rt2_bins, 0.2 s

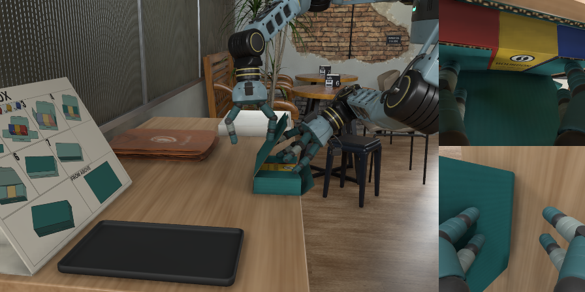R 497 54 121, -8 16 -98, 99 9 -7, 70, tips 18 -44 132, 19 42 132, -19 43 132, -19 -42 132. L 418 16 65, 77 23 -60, -29 96 -1, 112, tips 18 67 131, 19 -66 131, -19 -66 131, -19 66 131. Base. Camera 430 1025 354, 14 -96 -25, -99 -15 -1

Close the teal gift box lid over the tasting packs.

0 128 128 128 128 128 128 73 128 127 128 128 128 128 128 128 128 128 128 128 128 128 128 128 128 128 0 128 128 128 128 128 128 128 128 128 128 128 128 128 128 128
